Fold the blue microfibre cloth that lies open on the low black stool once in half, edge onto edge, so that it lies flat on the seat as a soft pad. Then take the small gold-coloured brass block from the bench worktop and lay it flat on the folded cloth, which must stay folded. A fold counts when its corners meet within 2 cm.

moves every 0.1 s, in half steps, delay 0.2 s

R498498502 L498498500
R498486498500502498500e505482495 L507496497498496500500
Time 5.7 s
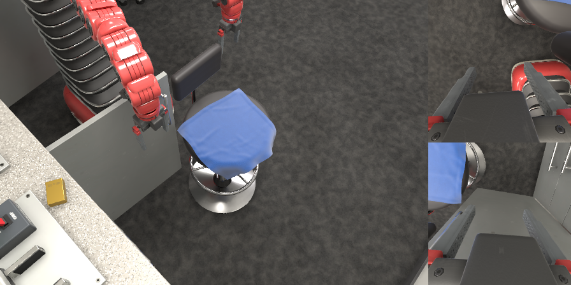C561 R462728382500600500431500428080e436654424 L521754503500600500431500428080e491685542

R499466492501504492500e502456490 L521494496496488499500e510508488
R503436482503508486500e497432481 L540490491494478499500e518510481
R507408475506512481500 L558488484490466500500
R506390469506514477500 L564488471489460504500
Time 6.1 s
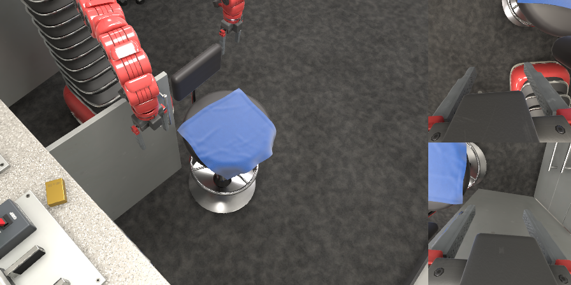C561 R462725381502600501430502429080e436651424 L524754502500600499434499425080e491686541

R505384464506514477500 L563492457486458508500
R507382465505512474500 L546490427488466512500e526470403
R504382468504512476500 L527490399487476514500e524460372
R503380474505508474500e465436469 L499488376491490515500e515458356
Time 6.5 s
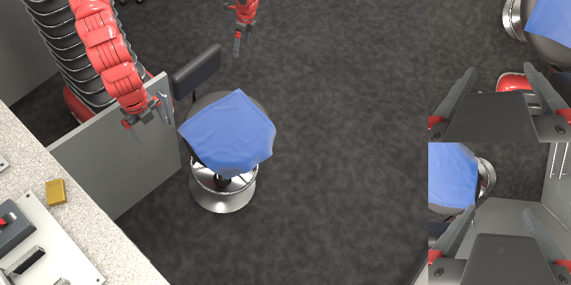C561 R463707375516599503425514435080e433637419 L535752497497600491453491412080e496685534

R496380477504506476500 L477486370495504513500
R495390483504504478500 L466480367499514508500
R494408491503502482500 L461476373499522504500
R495440495 L456472378502528498500
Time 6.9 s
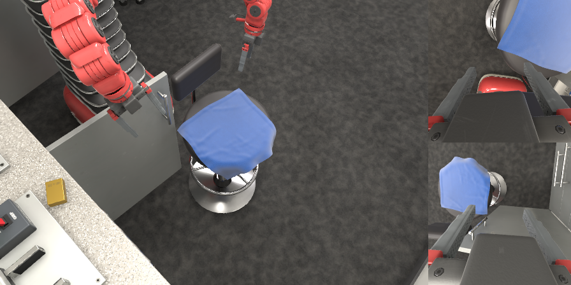C561 R464686370531595504425526439080e427626415 L535751476487598486460482410080e500678511

L453468381503534494500
L452468387506538491500
R498498502 L454468398506540487500
L458472411509540485500
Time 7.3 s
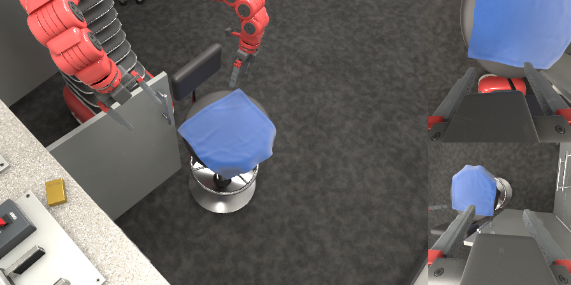C561 R463676369536593504427531440080e423618413 L528746453486598489444483419080e498671491

L466472422510538481500
L473476440510534481500
L479480458507528483500
L488488477504518489500
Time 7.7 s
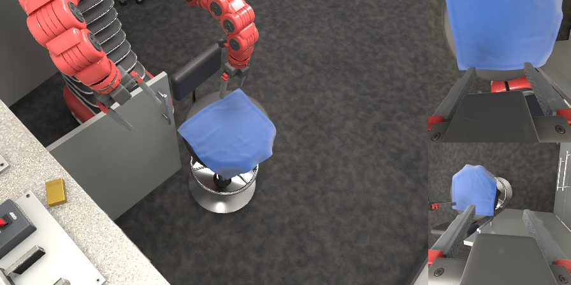C561 R463676369536593504427531440080e423618412 L521742437493600498425493434080e492663475

hold
hold
hold
hold
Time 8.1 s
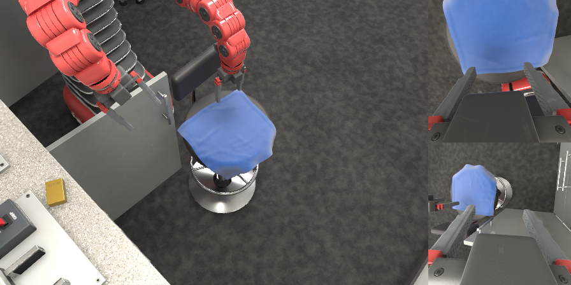C561 R463676369536593505427531440080e423618412 L520740433499600501419500442080e487661468

hold
R497496504 L495496503
R497496506 L495494505
hold
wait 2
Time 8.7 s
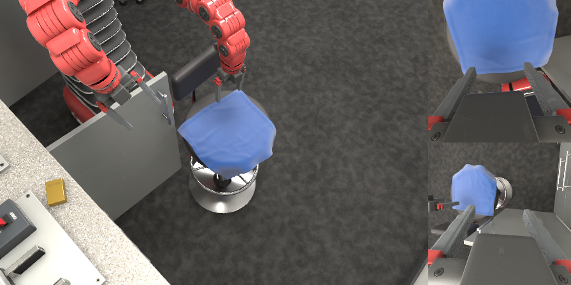C561 R463676369536593505427531440080e422618413 L519740433500600501419500442080e487662469

hold
hold
L498500502
R499508504e499508494 L498508502e503498494
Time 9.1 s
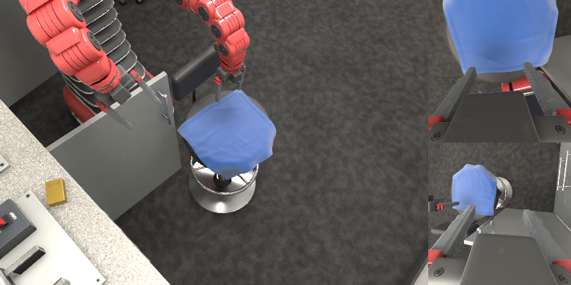C561 R463676369536593505427531440080e423618413 L519740433499600501419500442080e486662469

R499522504e499524494 L498522502e503514494
R500540502e499542494 L497540504e503534496
R500552502e499554494 L499554504e505544497
R500564502e499562496 L499566504e505546495
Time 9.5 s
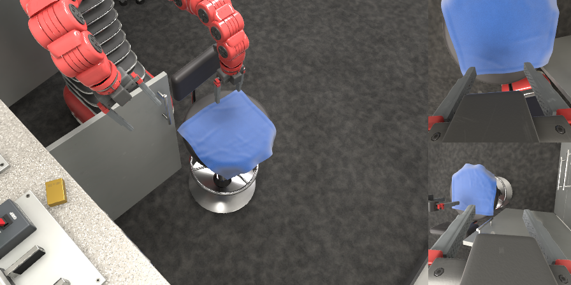C561 R463679369536593505427532440080e423620413 L519743433499600501419500442080e486664469

R499568504e501564496 L499566504e505544495
R497560504e499560496 L497560504e505546495
R498554502e499556496 L498552502e503546496
R498552502e499554496 L498552502e505548497
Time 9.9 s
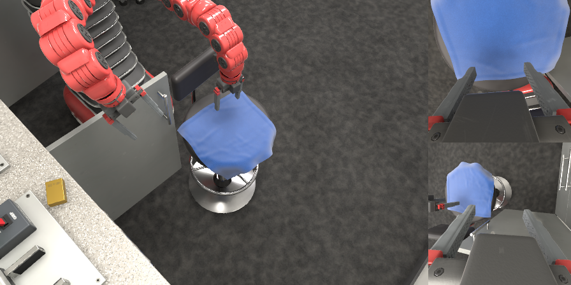C561 R463691369536593505427532440080e423630413 L519755433499600501419500442080e487673469

R500554502e501554494 L500552502e505546497
R499552504e501554496 L499552504e505546497
R500550502e501552496 L499550504e503544496
R500550502e499552496 L498550502e503546496
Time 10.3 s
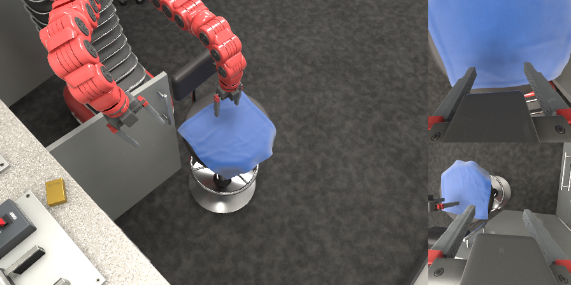C561 R463701369536593505427532440080e422640413 L519764433499600501419500442080e487683469

R500546502e499550494 L498546502e502548498
R500534502e499542494 L498536502e502544498
R500518502e501528494
R497506504e500510498 L497506504
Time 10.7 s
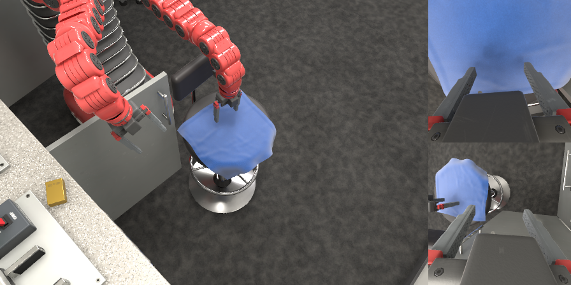C561 R463710369536593505427532440080e423650413 L519773433499600501419500442080e486693469

Re501500496
hold
R500498502 L500498502
hold
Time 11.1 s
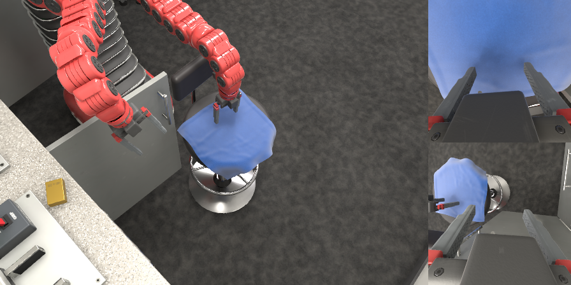C561 R463711369536593505427532440080e423653413 L519775433499600501419500442080e486697469

hold
L498504502498498500500
L498512498498496498500
L498520498496496497500
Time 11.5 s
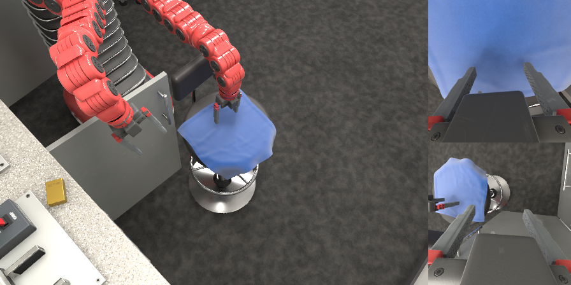C561 R463711369536593505427531440080e423653413 L519775433499600501419500442080e486697469

L499522496496496497500
L500522498
L500520498496498497500
L500514502
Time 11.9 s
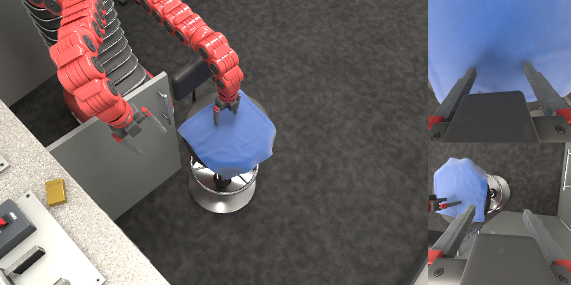C561 R463711369536593505427531440080e423653413 L519779433500600500420500440080e486699469

L497514504
hold
hold
hold
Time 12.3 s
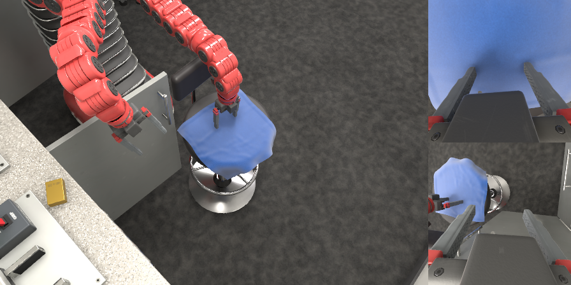C561 R463711369536593505427531440080e423653413 L519782432501600499420500439080e486701469

L498500502
hold
L497502504
L497502504
hold
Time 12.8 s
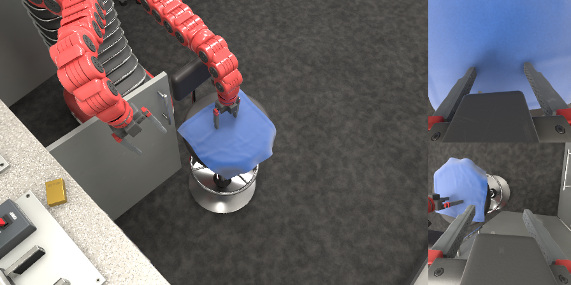C561 R463711369536593505427531440080e423653413 L519783432501600498420500439080e486699469

hold
hold
L497498504
L497500504498500500500
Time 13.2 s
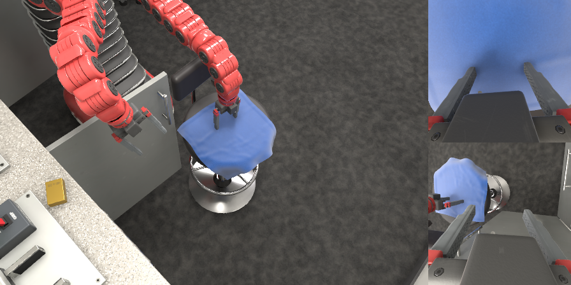C561 R463711369536593505427531440080e423653413 L519783432501600498420500439080e486699468

L497500504
L497502504
hold
hold
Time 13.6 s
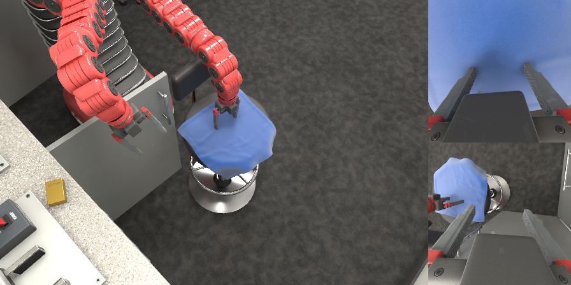C561 R463711369536593505427531440080e423653413 L519784432502600498420500440080e486700469

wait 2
L497502504
Le501512506
L497504504
L497506504498500498500
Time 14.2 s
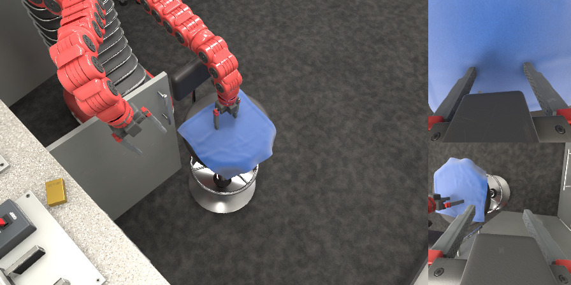C561 R463711369536593505427531440080e423653413 L519784432502600498420500440080e486700469

hold
hold
hold
L505504497498498500500
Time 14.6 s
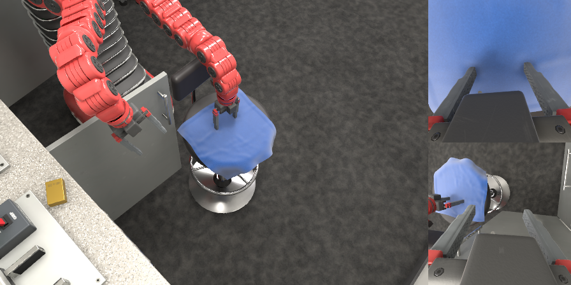C561 R463711369536593505427531440080e423653413 L519784432503600497420500440080e485704471

L512504492494494497500
L522502482491490492500
L529502477488486490500
L534500470486486487500
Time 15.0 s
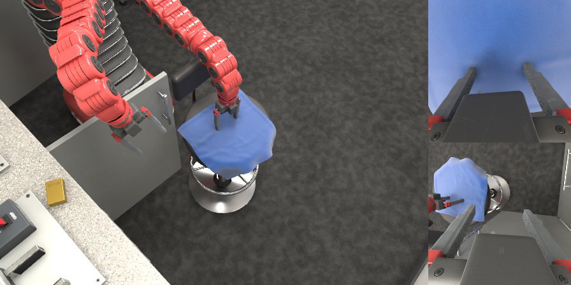C561 R463711369536593504427531440080e423653413 L520784431504600495421500438080e485703470

L536500472486484487500
L531500473488488488500
L522496482490490490490e503496496
L511482494495494495490e500502502
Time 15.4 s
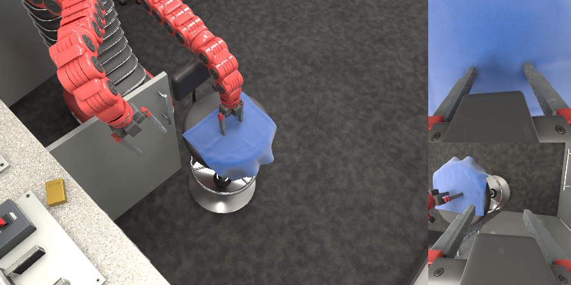C561 R463711369536593504427531440080e423653413 L526784426511599489427500431080e486701469

L506464509500496500490e501502506
L508454536507498507490e515492515
L513454559510500510485e527486519
L525468584512498514500
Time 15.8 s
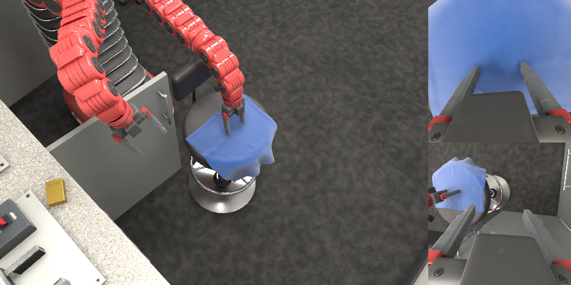C561 R463711369536593505427531440080e423653413 L529780425514598487430500429062e486701469

L532482600514498515491
L533494608515498517500
L534498604515498515500
L525510584
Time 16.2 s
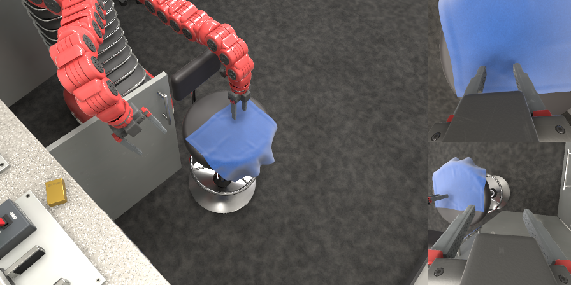C561 R463711369536593505427531440080e423653413 L533775439506600494430500429045e491701476

L518520558507498505500
L507518528
hold
L499500504
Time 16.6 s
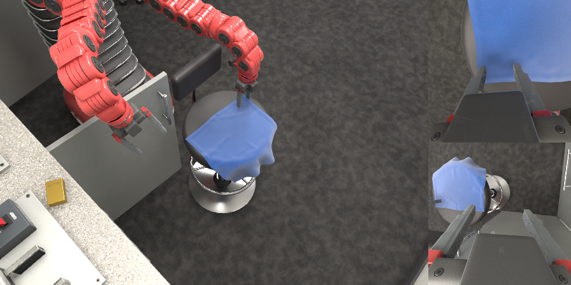C561 R463711369536593505427531440080e423653413 L537778452500600500431500428045e497700482

hold
hold
hold
L499500506500502500500
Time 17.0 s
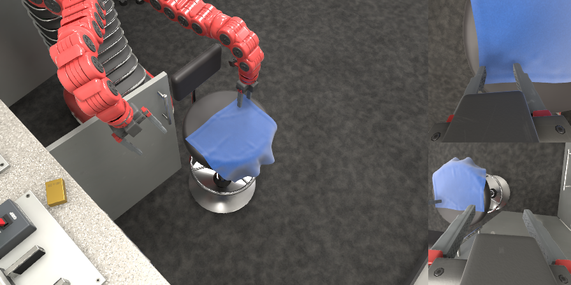C561 R463711369536593505427531440080e423653413 L538778453500600500431501428045e498700482

L502502509
L505508515500504502500
L507512518500506500500
L505518517500506500500
L504520513498504500500
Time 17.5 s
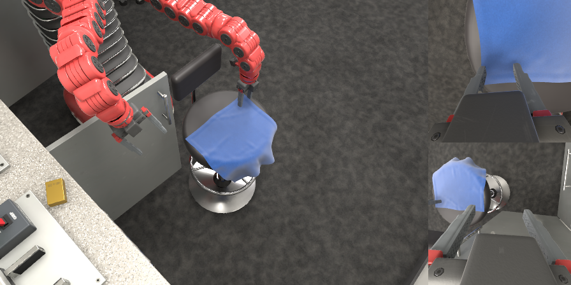C561 R463711369536593505427531440080e423653413 L538780455500600501430500429045e498700482

L501518508
L499514504498502500497
L496508499
L494502497
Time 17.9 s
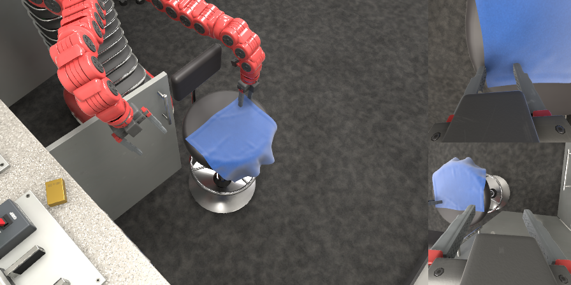C561 R463711369536593505427531440080e423653413 L539783456500600500428500431045e500702484

L493500497500500500497
L493502497
L493502497500498500497
L491500496
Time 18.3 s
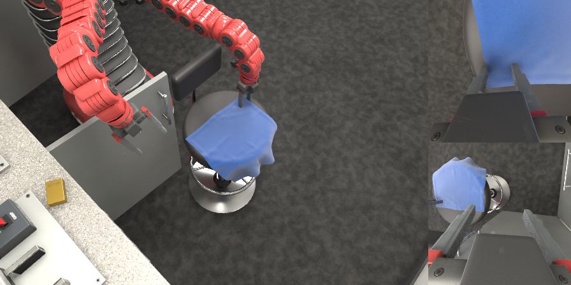C561 R463711369536593505427531440080e423653413 L539784456500600500427500431039e499703484

L491500496500500500497
L491502496
L492502499500500500497
hold
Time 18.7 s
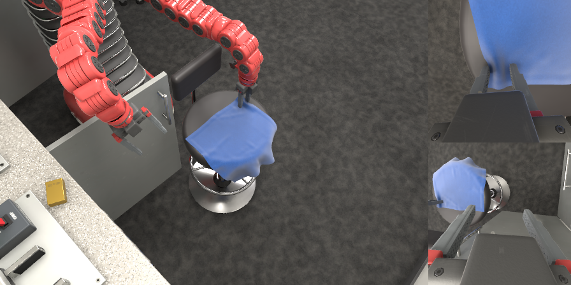C561 R463711369536593505427531440080e423653413 L538784455500600500428500431033e498703483

L498502502500500500497
hold
L500500502500500500497
hold
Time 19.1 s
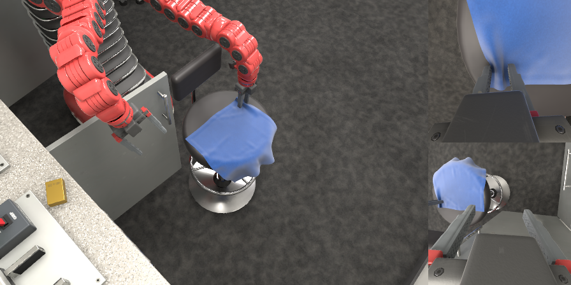C561 R463711369536593505427531440080e423653413 L537784454500600500427500431027e498704483

L497502504500498500497
hold
L497502504500500500497
hold
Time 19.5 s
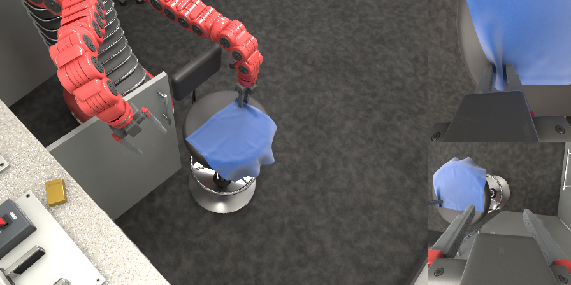C561 R463711369536593505427531440080e423653413 L537784454500600500428500431021e498703483

L499500504500500500497
hold
L499502504500500500497
hold
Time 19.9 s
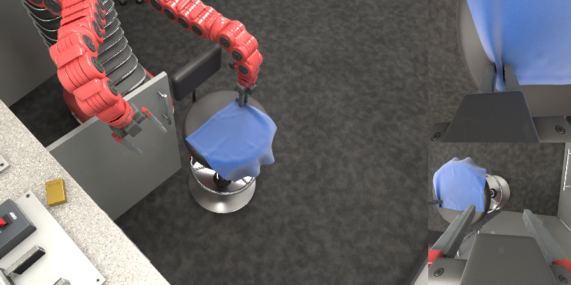C561 R463711369536593505427531440080e423653413 L537784454500600500428500431015e498704483

L497502504500500500497
hold
L499502504502498500497
hold
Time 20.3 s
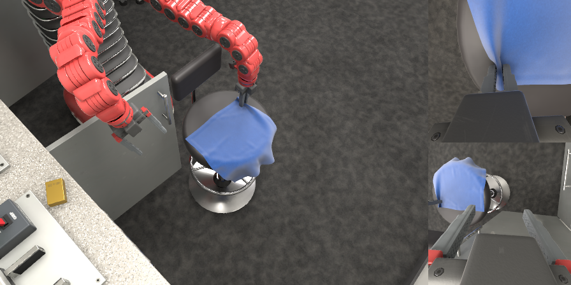C561 R463711369536593505427531440080e423653413 L537784454500600500427500431011e498704483

hold
hold
L497498504
L496496501
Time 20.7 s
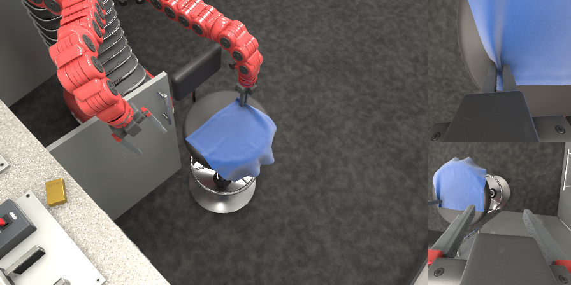C561 R463711369536593505427531440080e423653413 L537784454500600500428500431009e498702482

L493490497
L487480492
L479466484
L468452476502500502500
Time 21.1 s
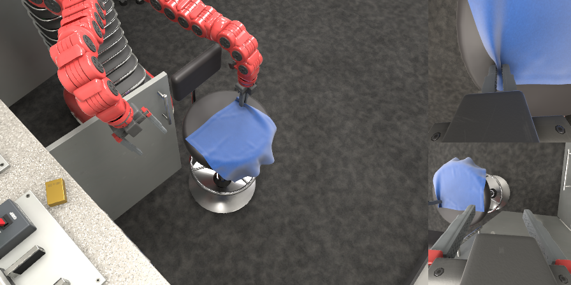C561 R463711369536593505427531440080e423653413 L537783454500600500428500431008e498703483

L462440466
L460436462502500502500e478458463
L459438460e470448456
L455444459e463436448
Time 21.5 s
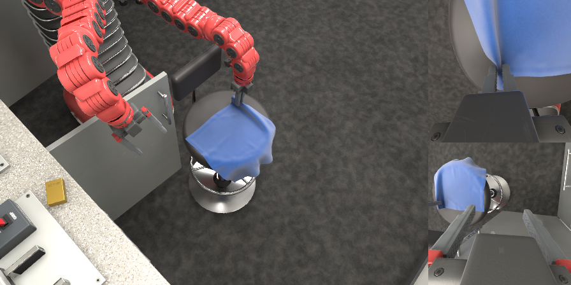C561 R463711369536593505427531440080e423653413 L531775449499600501428500431008e495703481

L450450454e458430443
L446458453e453420438
L450466454500500500500e457428447
L456474463e465448461
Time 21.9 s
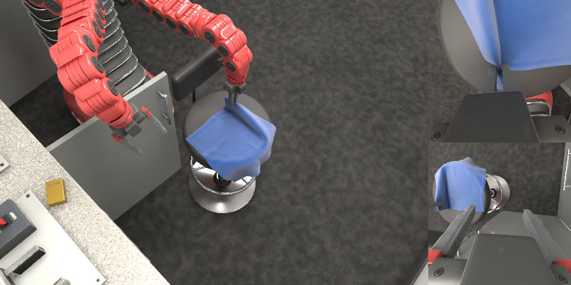C561 R463711369536593505427531440080e423653413 L524766441499600501428500431008e488694474

L470480476
hold
hold
hold
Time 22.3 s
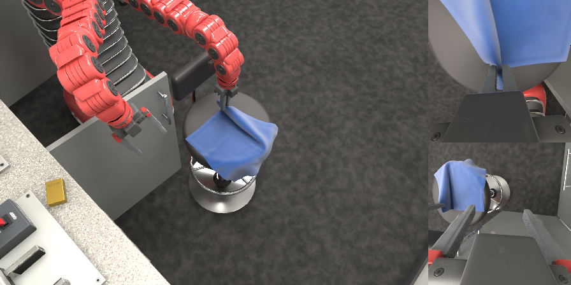C561 R463711369536593505427531440080e423653413 L517762435499600501428500431008e481684467

hold
L500496502
hold
L500496500
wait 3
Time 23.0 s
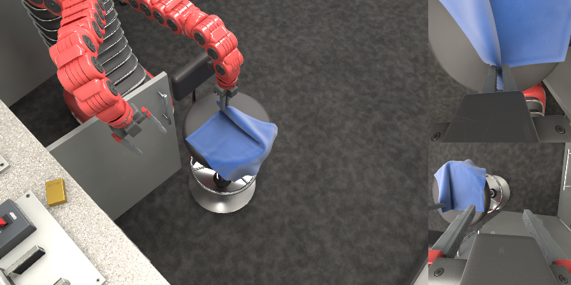C561 R463711369536593505427531440080e423653413 L517762435499600501428500431008e480684466

L491500494
L480504486
L468510474498500498500
L458514466
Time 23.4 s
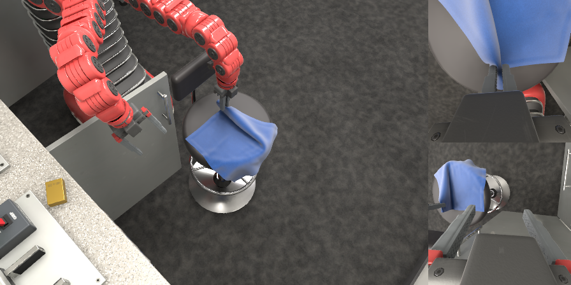C561 R463711369536593505427531440080e423653413 L516762434499600501428500431008e480684466

L452520461498500500500
L453524459498500502500
L454528461495500503500
L456532463495500503500
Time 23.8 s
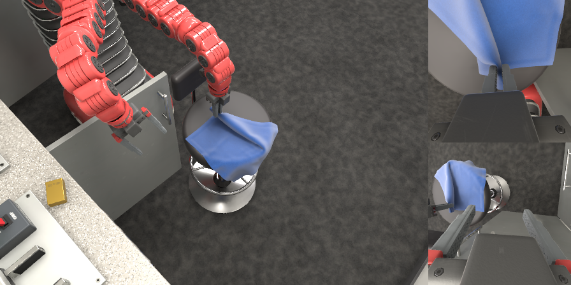C561 R463711369536593505427531440080e423653413 L509765428500600501428500431008e476685463

L456536465495500505500
L460536466495500505500
L467530471495500505500
L476522477495500505521
